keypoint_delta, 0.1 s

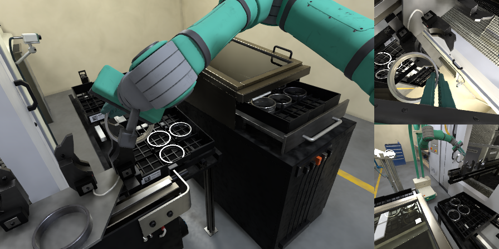R -204 242 466, -60 50 63, -72 -68 -14, 8. Camera 1429, -5 54 84, 100 9 0

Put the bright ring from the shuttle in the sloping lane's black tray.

R527501530507512491518522500
